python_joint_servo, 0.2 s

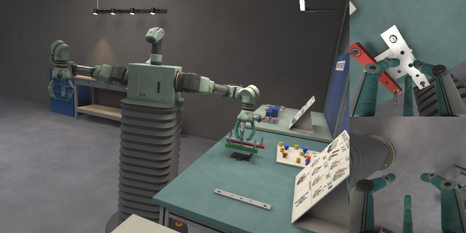R joints 126 88 -99 129 -127 142 -102, 283 -421 270, 0 0 -100, 1 -100 0, 63, tips 0 -39 147, 34 20 147, -34 20 147. L joints 103 142 -96 133 -130 112 -59, 74 530 120, 11 -3 -99, 97 -23 12, 37, tips 0 22 148, 26 -13 146, -26 -13 146. Torso joints 407. Base. Camera 1447 453 513, -95 -21 -23, -23 97 7
right.servo_j([2.196, 1.534, -1.723, 2.250, -2.210, 2.478, -1.775])
right.gripper.move(0.063)
right.move_thumb(0.000, -0.039, 0.147)
right.move_index(0.034, 0.020, 0.147)
right.move_middle(-0.034, 0.020, 0.147)
left.servo_j([1.794, 2.476, -1.677, 2.322, -2.272, 1.962, -1.022])
left.gripper.move(0.037)
left.move_thumb(0.000, 0.022, 0.148)
left.move_index(0.026, -0.013, 0.146)
left.move_middle(-0.026, -0.013, 0.146)
torso.move(0.407)
base.move(0.000, 0.000, 0.000)

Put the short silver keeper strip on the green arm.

right.gripper.move(0.062)
right.move_thumb(0.000, -0.040, 0.147)
right.move_middle(-0.034, 0.019, 0.147)
left.servo_j([1.802, 2.482, -1.707, 2.319, -2.285, 1.943, -1.019])
left.gripper.move(0.022)
left.move_thumb(0.000, 0.010, 0.143)
left.move_index(0.023, -0.005, 0.144)
left.move_middle(-0.023, -0.004, 0.144)
